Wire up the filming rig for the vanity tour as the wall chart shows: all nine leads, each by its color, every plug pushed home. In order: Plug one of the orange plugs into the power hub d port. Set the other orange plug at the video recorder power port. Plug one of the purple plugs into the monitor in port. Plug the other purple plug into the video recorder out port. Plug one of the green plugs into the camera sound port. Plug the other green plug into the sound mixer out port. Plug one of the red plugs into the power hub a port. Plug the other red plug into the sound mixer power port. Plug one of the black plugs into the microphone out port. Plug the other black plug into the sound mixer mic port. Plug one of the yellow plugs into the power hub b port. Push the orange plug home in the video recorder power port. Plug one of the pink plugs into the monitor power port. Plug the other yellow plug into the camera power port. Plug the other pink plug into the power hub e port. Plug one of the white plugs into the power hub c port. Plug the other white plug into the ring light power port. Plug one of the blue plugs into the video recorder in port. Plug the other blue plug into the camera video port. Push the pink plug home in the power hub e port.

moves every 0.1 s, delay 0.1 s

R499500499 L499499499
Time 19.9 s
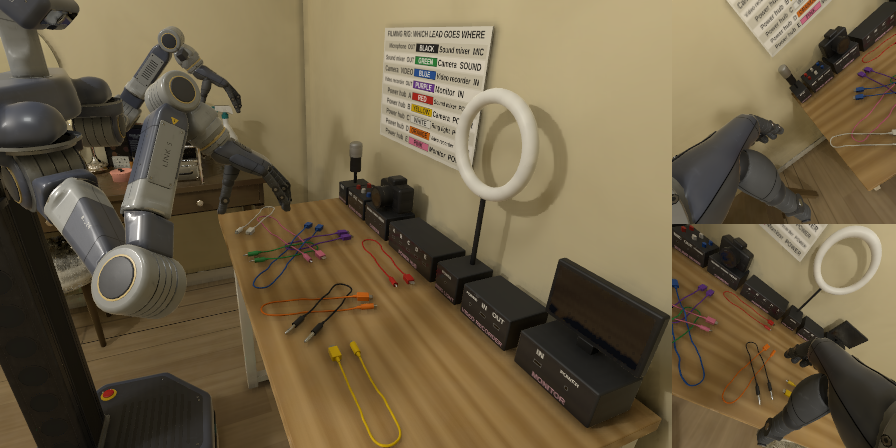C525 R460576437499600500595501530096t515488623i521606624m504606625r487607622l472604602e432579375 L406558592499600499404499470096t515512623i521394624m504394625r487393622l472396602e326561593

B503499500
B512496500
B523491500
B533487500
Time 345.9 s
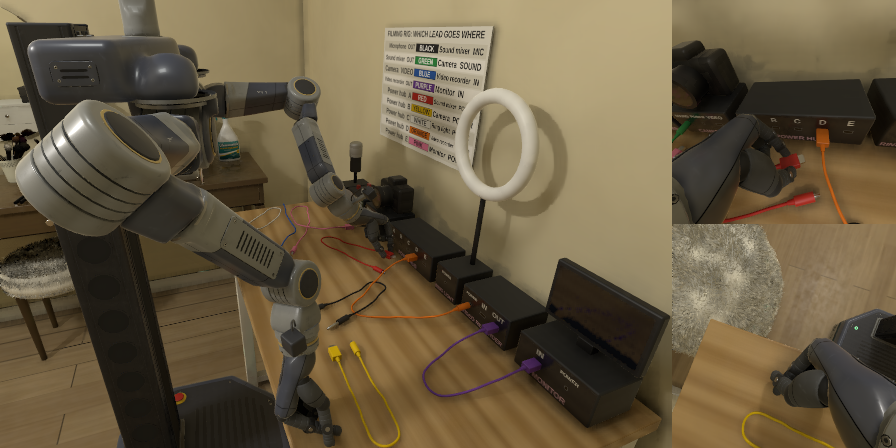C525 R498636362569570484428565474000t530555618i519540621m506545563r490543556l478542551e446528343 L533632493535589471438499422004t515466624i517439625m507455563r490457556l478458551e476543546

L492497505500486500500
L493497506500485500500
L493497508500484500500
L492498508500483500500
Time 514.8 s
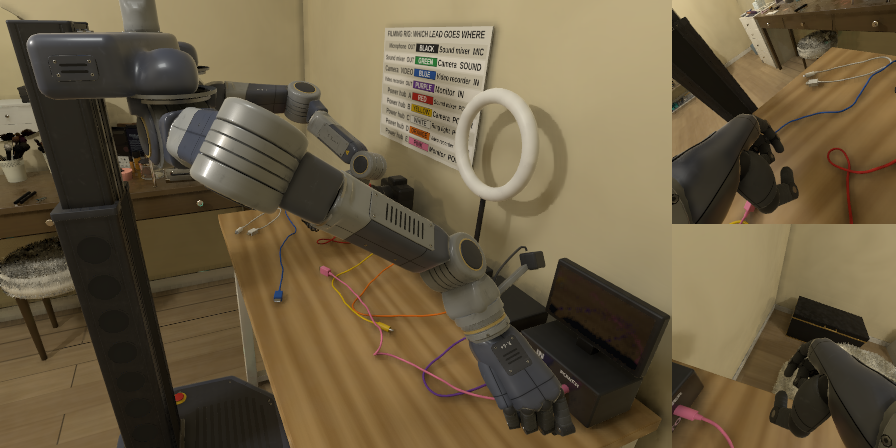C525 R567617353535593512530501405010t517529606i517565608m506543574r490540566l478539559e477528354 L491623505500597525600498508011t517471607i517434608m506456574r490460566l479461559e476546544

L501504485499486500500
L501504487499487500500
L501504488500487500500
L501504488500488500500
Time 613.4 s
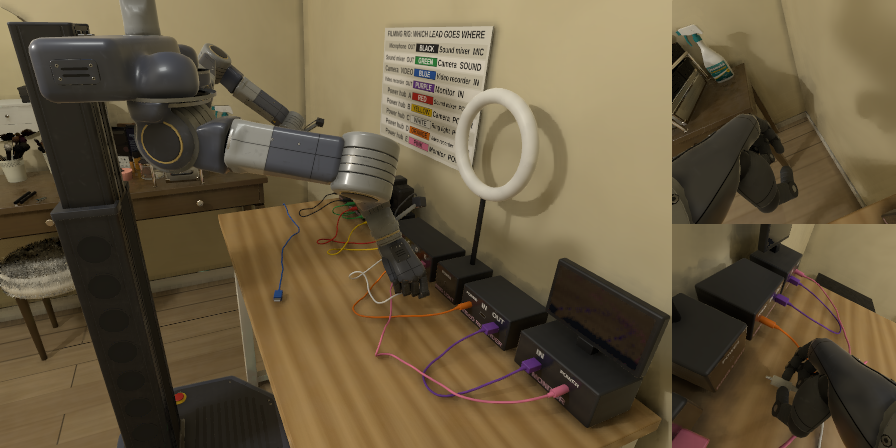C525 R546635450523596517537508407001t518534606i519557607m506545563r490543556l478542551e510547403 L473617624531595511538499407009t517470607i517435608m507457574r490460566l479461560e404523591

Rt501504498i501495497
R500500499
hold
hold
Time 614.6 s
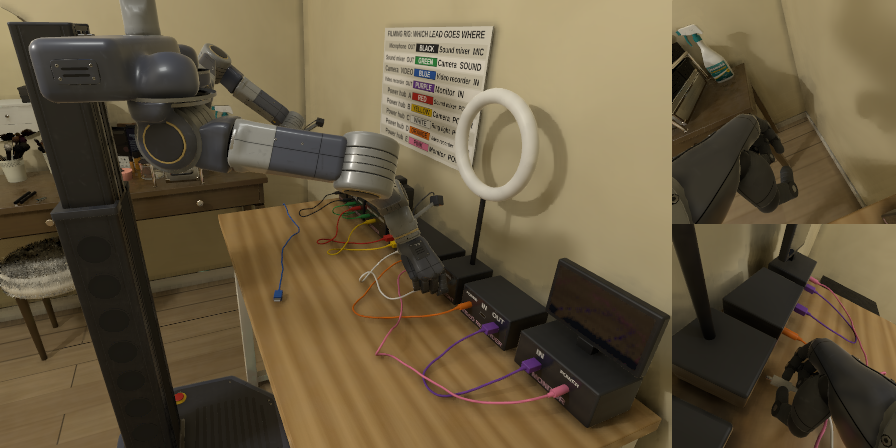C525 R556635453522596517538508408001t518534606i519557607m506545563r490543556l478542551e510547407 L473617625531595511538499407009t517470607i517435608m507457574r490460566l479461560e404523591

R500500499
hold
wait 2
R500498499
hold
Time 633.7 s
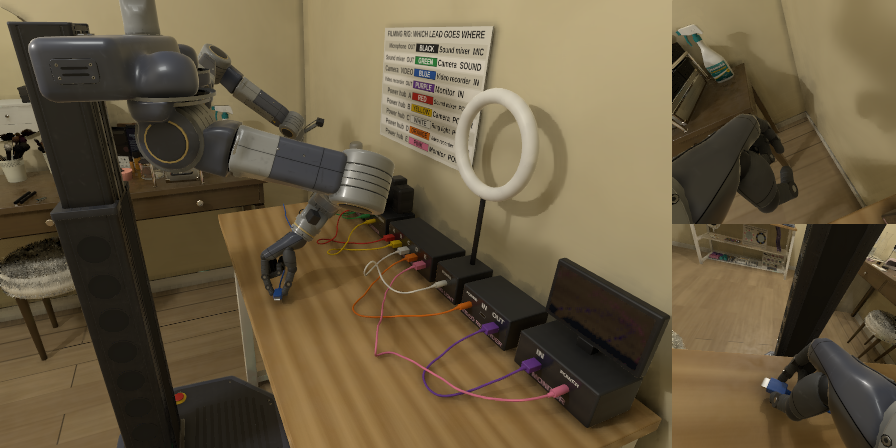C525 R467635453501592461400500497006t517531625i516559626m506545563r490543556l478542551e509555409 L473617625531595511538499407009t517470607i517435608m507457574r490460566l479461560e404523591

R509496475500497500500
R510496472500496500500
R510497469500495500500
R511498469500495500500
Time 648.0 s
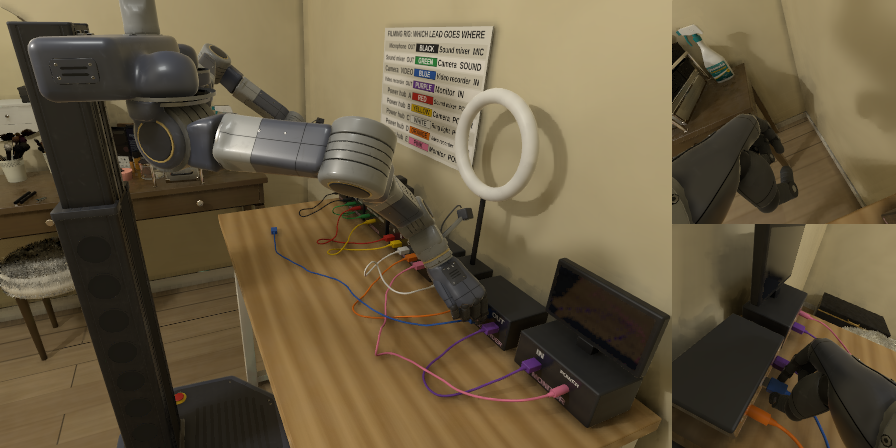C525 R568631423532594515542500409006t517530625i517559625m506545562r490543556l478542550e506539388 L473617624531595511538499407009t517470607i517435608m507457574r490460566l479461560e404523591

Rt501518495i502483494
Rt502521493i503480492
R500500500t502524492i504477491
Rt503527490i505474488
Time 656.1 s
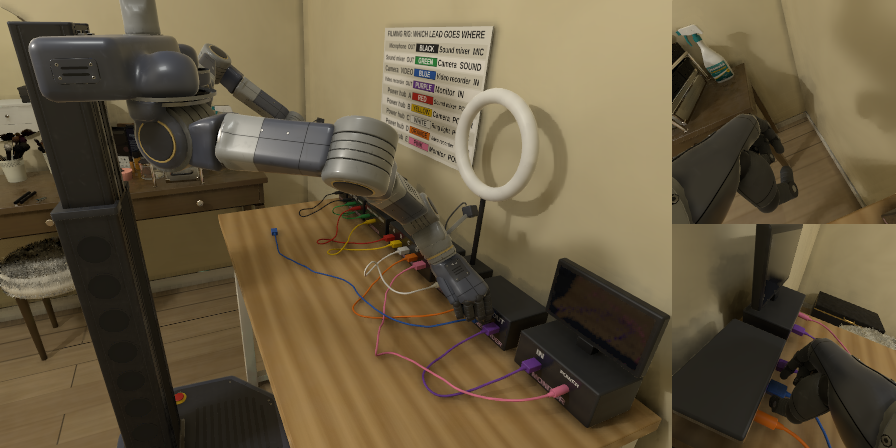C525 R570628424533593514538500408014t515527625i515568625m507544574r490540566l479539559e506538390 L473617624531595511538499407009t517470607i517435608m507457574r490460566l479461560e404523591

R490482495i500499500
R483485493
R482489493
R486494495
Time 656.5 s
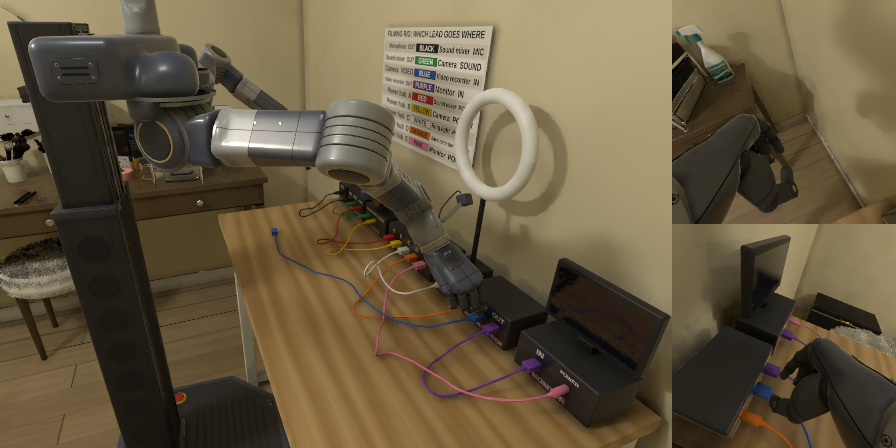C525 R564621422533593514538500408014t515527625i515567625m507544574r490540566l479539559e504532385 L473617624531595511538499407009t517470607i517435608m507457574r490460566l479461560e404523591

R491498496
R496499498
hold
hold
hold
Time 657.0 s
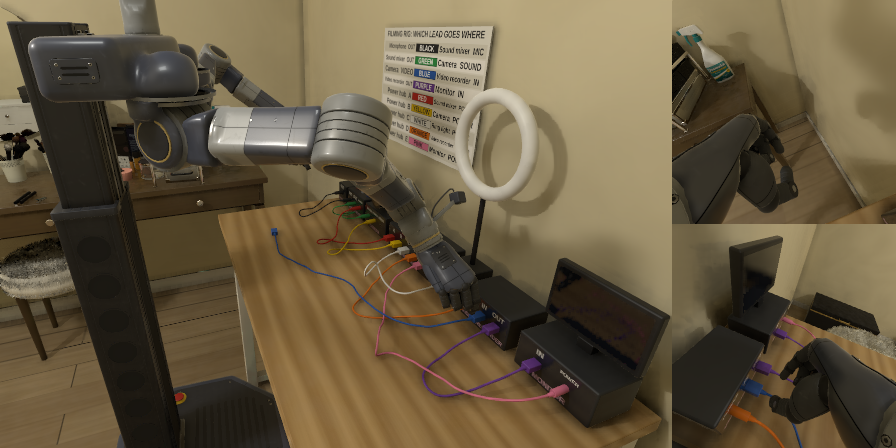C525 R562621421533593514538500408014t515527625i515567625m507544574r490540566l479539559e503531383 L473617624531595511538499407009t517470607i517435608m507457574r490460566l479461560e404523591

Lt500503504i499496506
Lt500514514i497484515
Lt501525518i498469516
Lt499534512i499466508
Lt498528503
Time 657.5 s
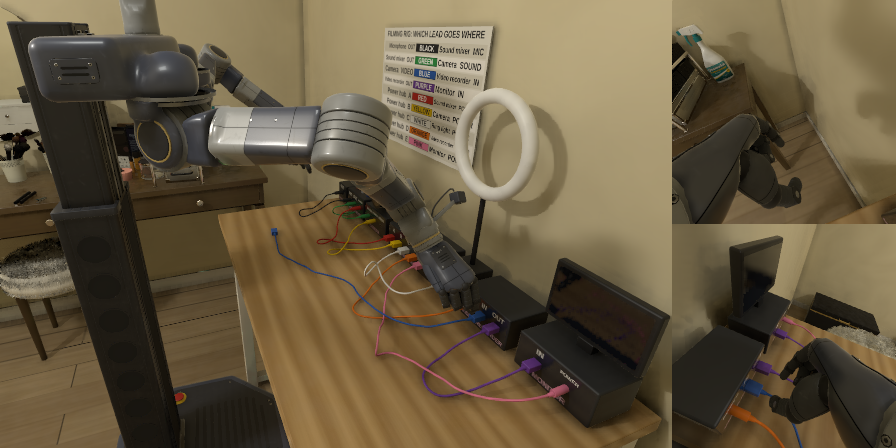C525 R562621421533593514538500408014t515527625i515567625m507544574r490540566l479539559e503531383 L473617624531595511538499407050t518495625i515404626m507457574r490460566l479461560e404523591

Li501490498
Lt498507498
Lt499503499
hold
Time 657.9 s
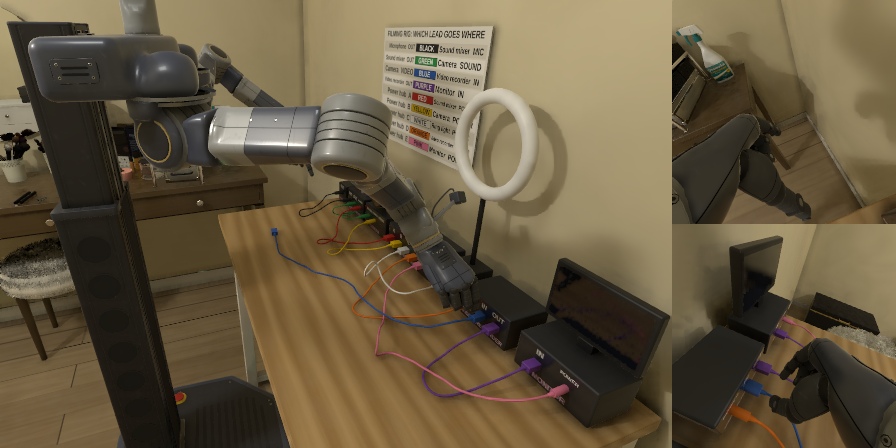C525 R562621421533593514538500408014t515527625i515567625m507544574r490540566l479539559e503531383 L473617624531595511538499407072t515512623i515394624m507457574r490460566l479461560e404523591

hold
R497499499 L499499497500499500500t500492502i500509502
R495498499500499501500 L498500494500498500500t500488502i500517502
R492496499 L498500492500497500500t500487501i500516501
R489495499500499500500 L498500491500497500500t500489500i500511500
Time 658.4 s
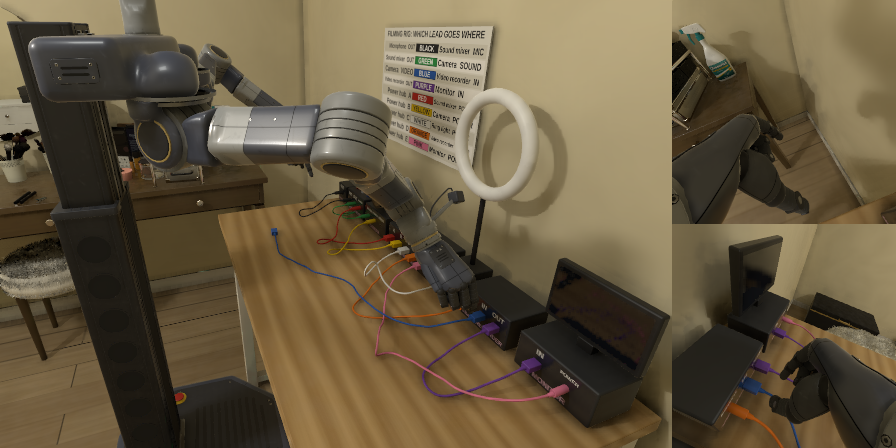C525 R560620421532594514539500408014t515527625i515567625m507544574r490540566l479539559e503530383 L473617623530595512540499408053t515501625i516410626m507457574r490460566l479461560e404523591

R486495500500498501500 L498500490500497499500t500491500i500511500
R483494500499497501500 L497499488500496499500t500489500i500512500
R478492501499497501500 L497499485500494500500t500489500i500511500
R473491501499496502500 L497499483500493500500t500491500i500505500
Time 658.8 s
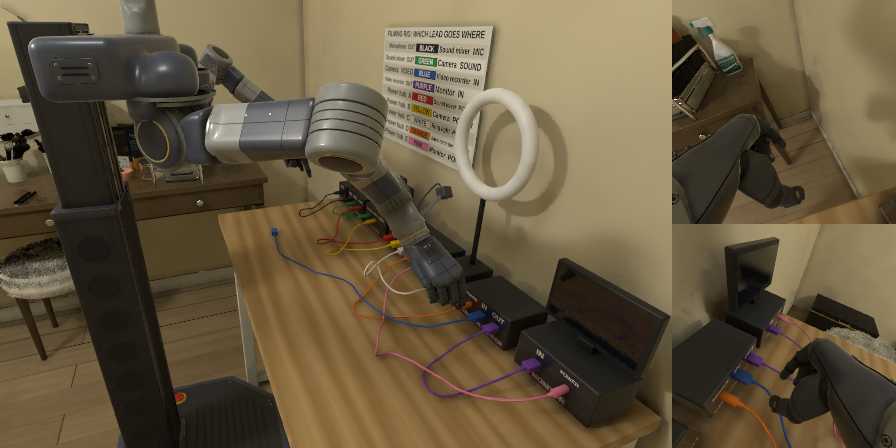C525 R553617421530594514542500409014t515527625i515567625m507544574r490540566l479539559e501527380 L472617618530594514546499411034t515489625i516423626m507457574r490460566l479461560e406524591

R469492503499496503500 L496499479501492500500t500491500i500505500
R466494505499495503500 L494499476501490500500t500502500i500502500
R463497507499495503500 L494499473500489500500t500497499i500508499r500500499l500500499
R461499508498495503500e501501501 L494499471500488500500t500497500i500502500r500501500
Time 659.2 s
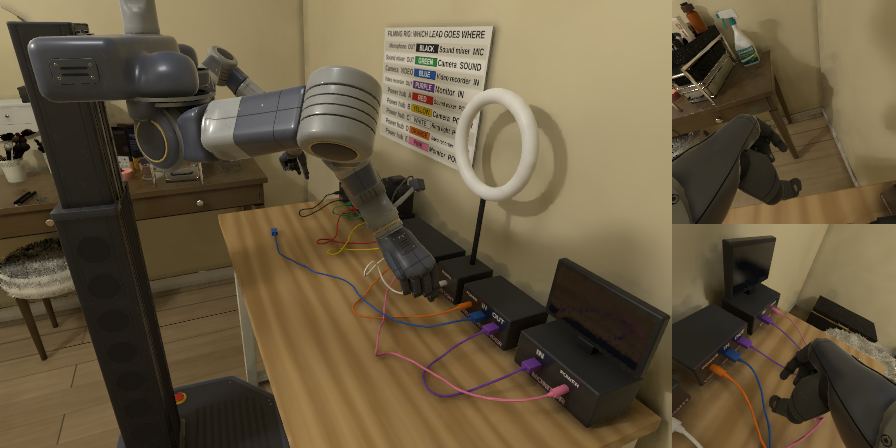C525 R538615424525596515549500413014t515527625i515567625m507544574r490540566l479539559e500523379 L470617608528594519559499419027t515484625i516428625m507457574r490460566l479461560e410525592

R461499511498495503500 L494499469500487500500t500495500r500501500
R462499513499496502500 L494500467500486499500t500499500i500499500r500500501
R464500513499496502500 L493501465501485499500t500492498i500507498m500500499r500499499
R466500513498496503500 L492501463501484500500t500498500i500499500m500500501r500499500l500500501
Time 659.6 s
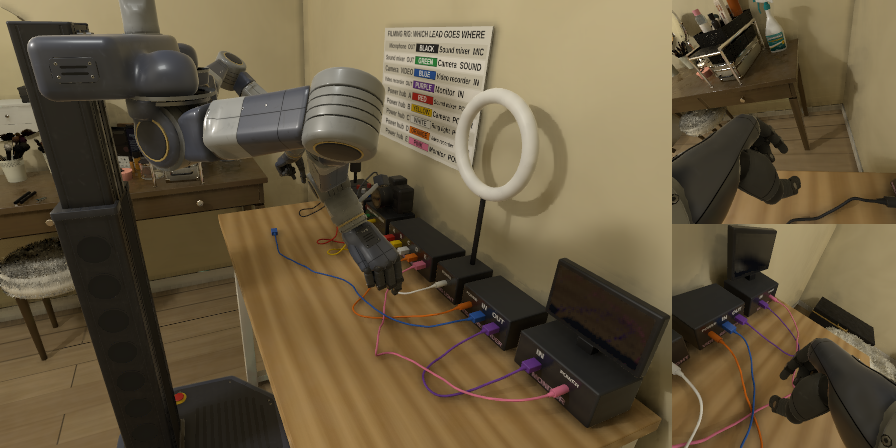C525 R521614429521597514555500416014t515527625i515567625m507544574r490540566l479539559e502524382 L467617594524594526575499433020t515479624i516431625m507457574r490460566l479461559e418530591

R469499512498496502500 L492501461500482500500
R473499512499497502500 L493500460500482500500e525515495
R478500511500498502500 L492500460500482500500
R482500509500498501500 L491500460501481499500i499500500e533496489
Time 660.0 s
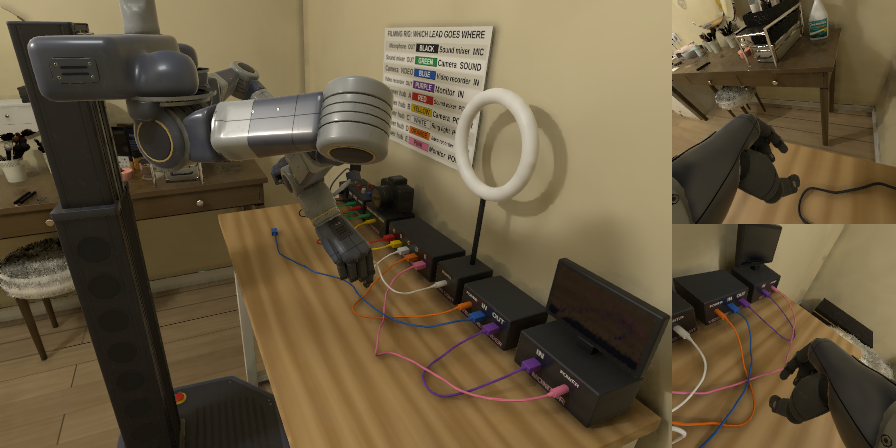C525 R509614435518598513559500419014t515527625i515567625m507544574r490540566l479539559e505528389 L463617577516593532590499456020t515478625i516429625m507457575r490459566l479461560e428537589

R485499507499498501500 L489500458501481499500e538485485
R489499505 L489501455501482500500e536491484
R492499504500499501500 L489503455500482500500e530500485
R494500503 L490505458500483500500
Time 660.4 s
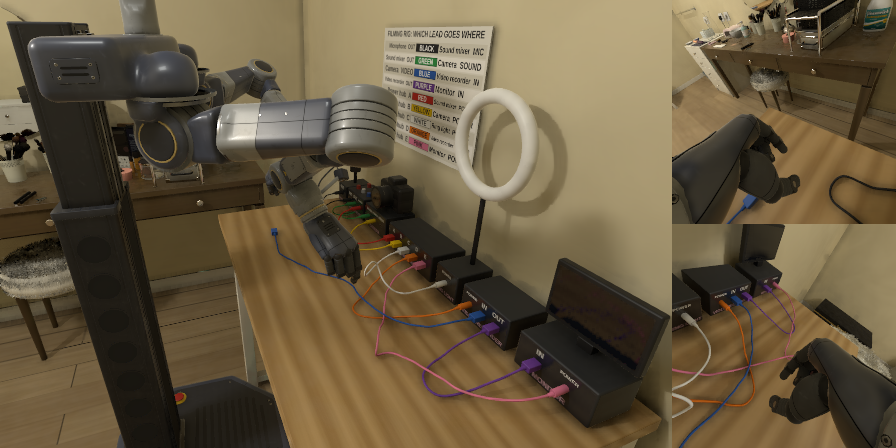C525 R504614437516598513560500420014t515527625i515567625m507544574r490540566l479539559e507529393 L458618558507593537598499483020t515478625i515429625m507457575r490459566l479461560e443533583

R496501502 L491507463500484500500
L493508467500485500500
L494508474500486500500
L494508479500487500500
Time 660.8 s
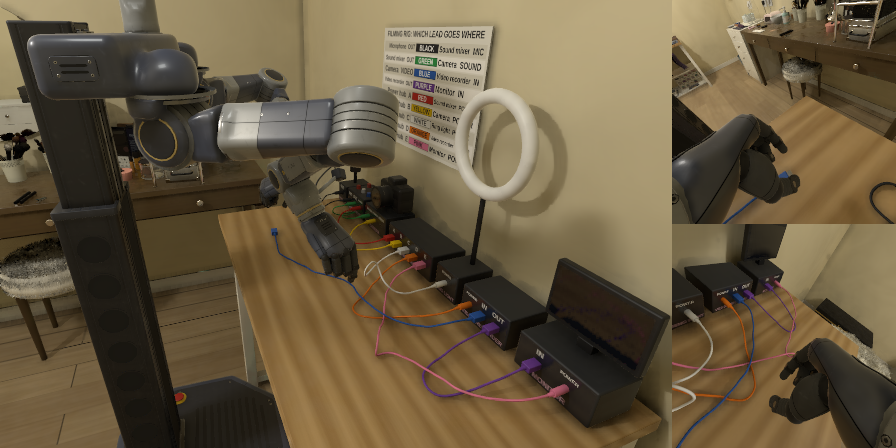C525 R503614438516598513561501421014t515527625i515567625m507544574r490540566l479539559e508530394 L454621544498592539600500506020t515478625i515429625m507457575r490459566l479461560e449541579

L496508485500488499500
L497508490500490499500
L498507494500492500500
L499507497500494500500
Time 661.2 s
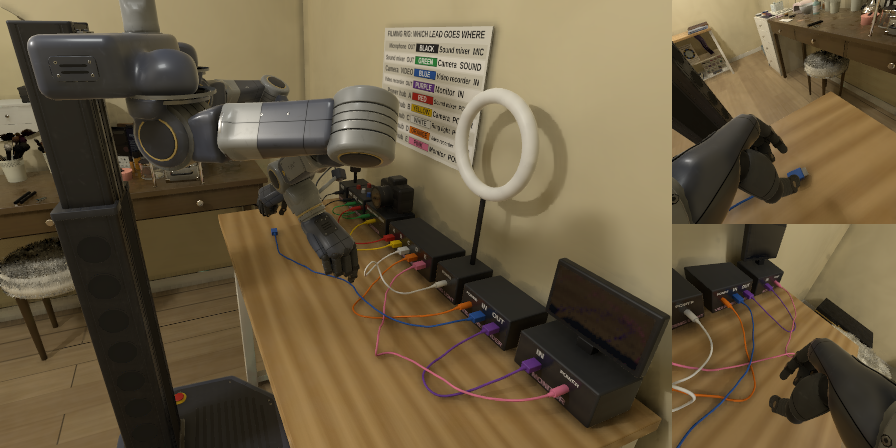C525 R503614438516598513561501421014t515527625i515567625m507544574r490540566l479539559e508530394 L452625539493592538598499521020t515478625i515429625m507457575r490459566l479461560e450545578

L500509500500496500500
L499511500
L499510500
L499508500
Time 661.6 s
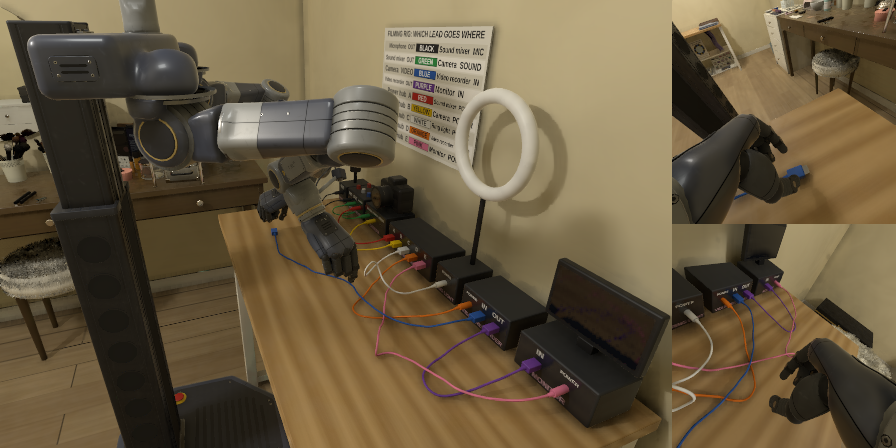C525 R503614438516598513561501421014t515527625i515567625m507544574r490540566l479539559e508530394 L452629539491592538597499525020t515478625i515429625m507457575r490459566l479461560e450547578

L499507499
L500506499
L500504500
L499501500
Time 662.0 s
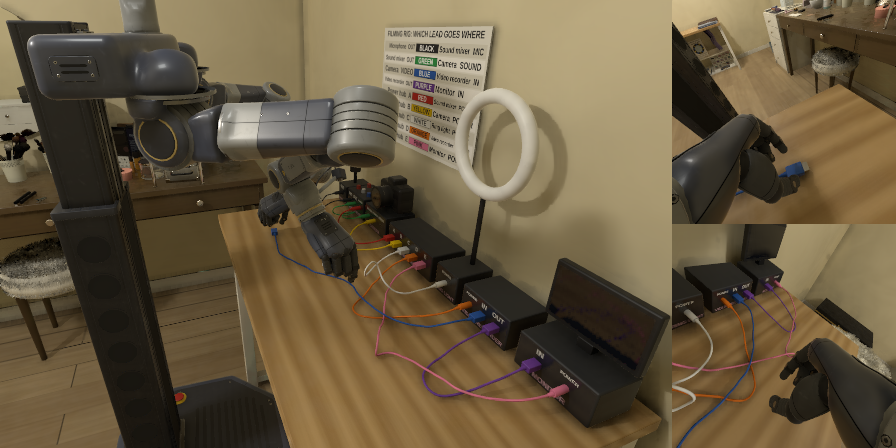C525 R503614438516598513561501421014t515527625i515567625m507544574r490540566l479539559e508530394 L453632538491592538597499525020t515478625i515429625m507457575r490459566l479461560e450549577

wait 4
R499499500
L499500501
hold
R499500500
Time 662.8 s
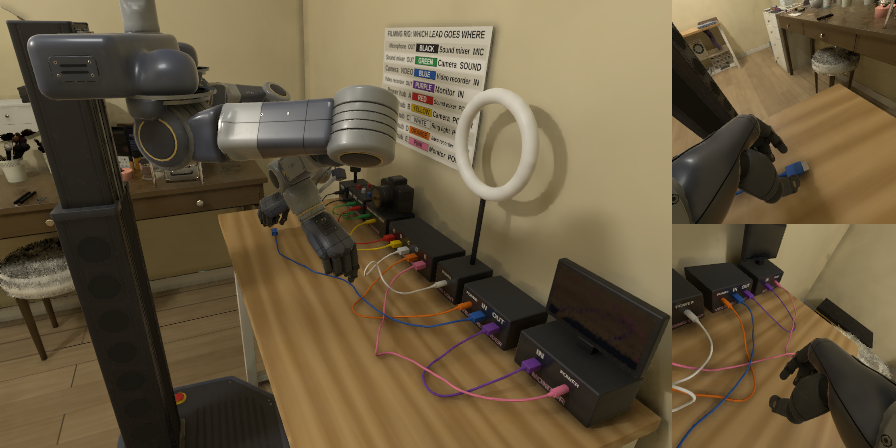C525 R503614438516598513561501421014t515527625i515567625m507544574r490540566l479539559e508530394 L452632539491592538597499525020t515478625i515429625m507457575r490459566l479461560e450549577

hold
hold
L499502499
L499506500
L499511500
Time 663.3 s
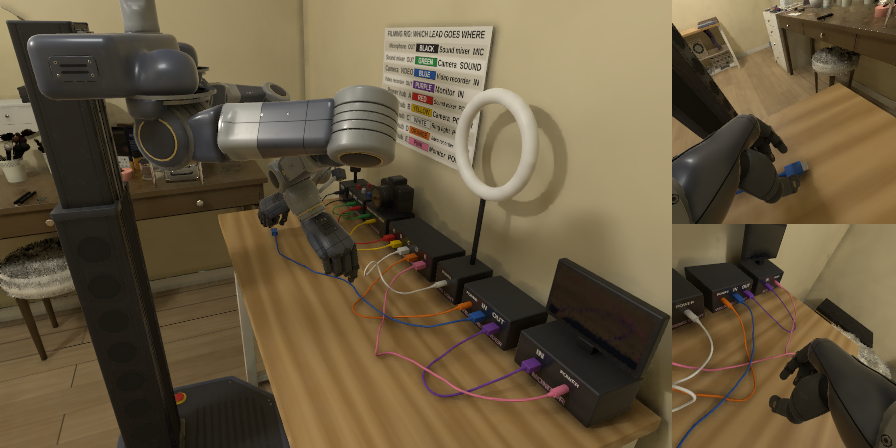C525 R503614438516598513561501421014t515527625i515567625m507544574r490540566l479539559e508530394 L452633539491592538597499525020t515478625i515429625m507457575r490459566l479461560e450550577

L500514501500501500500
L500512501
L499508500
hold
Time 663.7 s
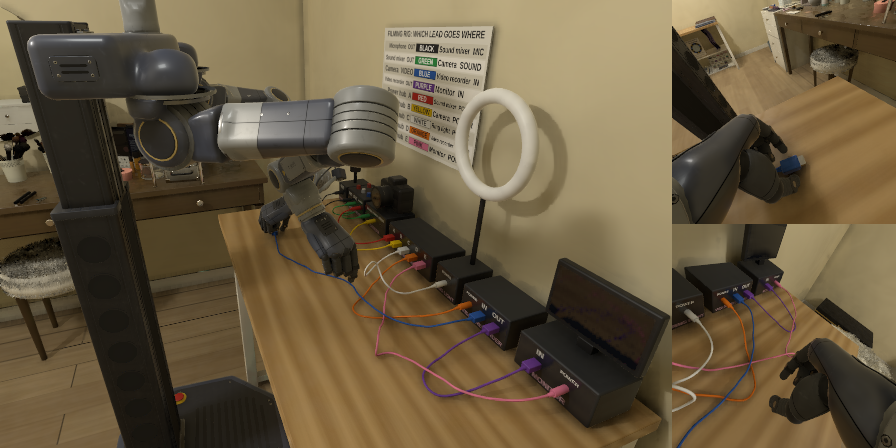C525 R503614438516598513561501421014t515527625i515567625m507544574r490540566l479539559e508530394 L453638539491592538597499524020t515478625i515429625m507457575r490459566l479461560e451552576

hold
hold
Lt500494500i500505500
hold
Lt500494500i500505500
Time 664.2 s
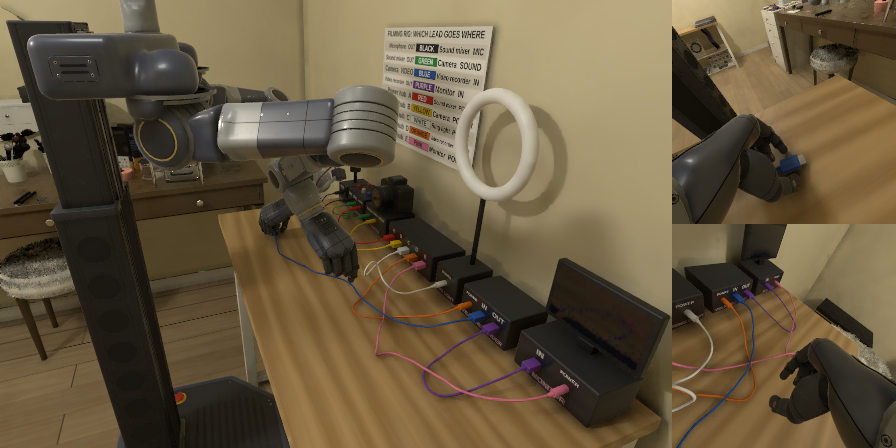C525 R503614438516598513561501421014t515527625i515567625m507544574r490540566l479539559e508530394 L453638539491592538597499524015t515474625i515432625m507457575r490459566l479461560e451553576

Lt500495500i501505500
Lt500495500i501505500
Lt500495500i501505500
Lt500495500i500505500
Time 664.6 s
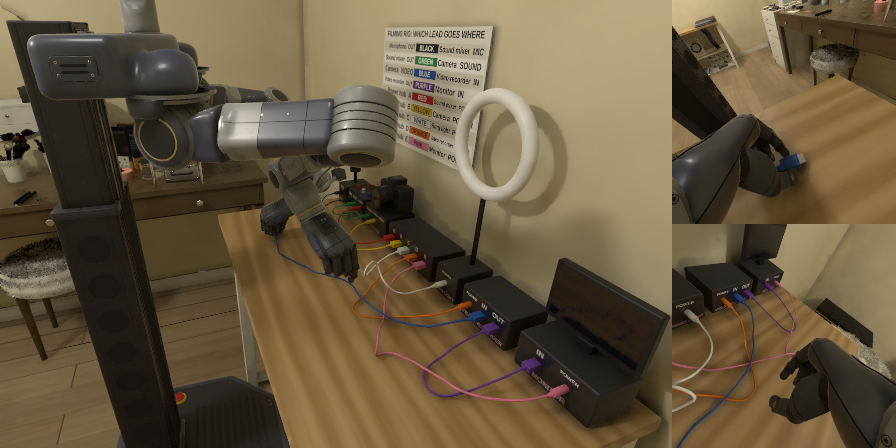C525 R503614438516598513561501421014t515527625i515567625m507544574r490540566l479539559e508530394 L453638539491592538597499524007t515469625i516437626m507457575r490459566l479461560e451553576

Lt500494498i500506498m500500499l500500499
Lt501483494i502517494m500500497r500500498l500500498
Lt503472488i505527488r500500497l501500497
Lt504470486i506529486m500500497
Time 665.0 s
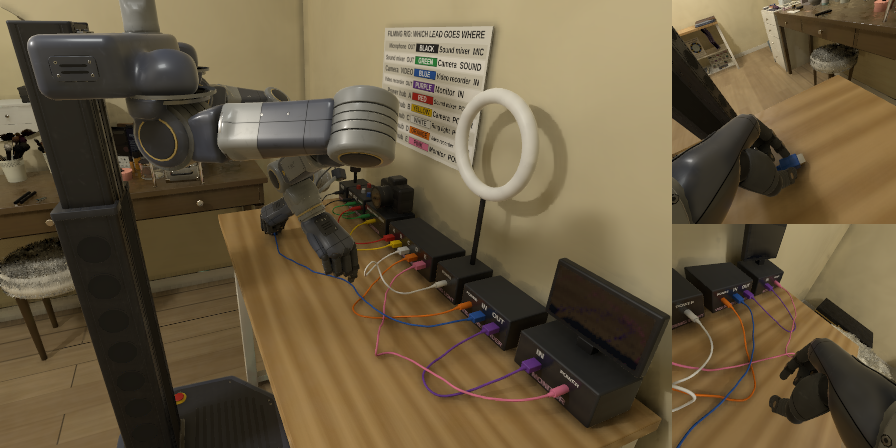C525 R503614438516598513561501421014t515527625i515567625m507544574r490540566l479539559e508530394 L453638539491592538597499524004t515467624i515439625m507456572r490459564l479461558e451553576

Lt504470487i506530486m500500497r500500497l501499497
Lt503471487m500500497r500500497
Lm500500497l500500498
Lm500500497r500500497l500500498
